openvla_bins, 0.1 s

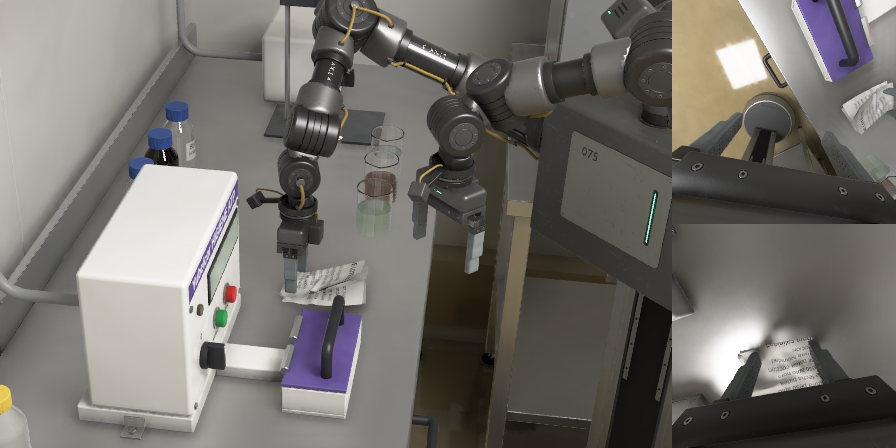R -72 93 2027, -4 88 47, 21 -45 87, 67. L 169 36 1736, -2 86 51, -60 -42 68, 110. Camera 1135, 3 -86 -51

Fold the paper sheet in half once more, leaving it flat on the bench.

128 128 126 128 128 128 173 128 128 128 128 128 128 255
